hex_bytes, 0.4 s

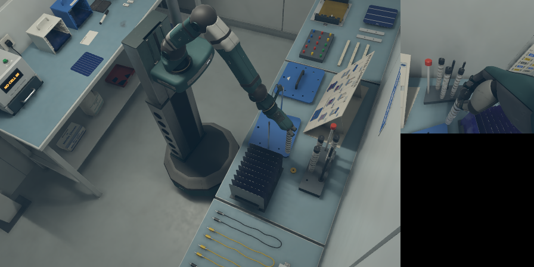R 187 1275 767, 31 94 15, 45 -1 -89, 18, tips 15 29 125, 25 61 126, 6 62 125. Base. Camera 1564, -14 85 52, 99 16 0

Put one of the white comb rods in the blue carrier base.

90539285B87F7F96AEF6B800800800800800800800800800800800800
